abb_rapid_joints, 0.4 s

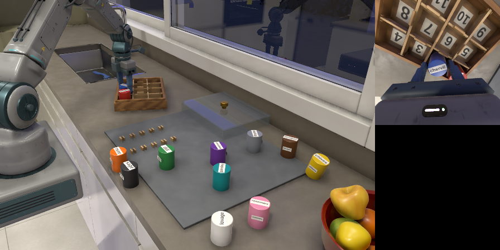R joints -39 46 0 83 0 51 30, 522 376 63, 0 0 -100, 16 -99 0, 55. Torso joints 613. Base. Camera 12 -847 563, 49 74 -46, 83 -56 0
MoveAbsJ [-39.2,45.8,-0.1,82.9,0.1,51.3,30.0], vmax, fine, tool0;
g_MoveTo 54.9;
Set_torso [613.0];
Set_base [0.0,0.0,0.0];

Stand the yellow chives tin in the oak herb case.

MoveAbsJ [-38.8,42.5,-0.3,83.1,0.1,54.1,30.0], vmax, fine, tool0;
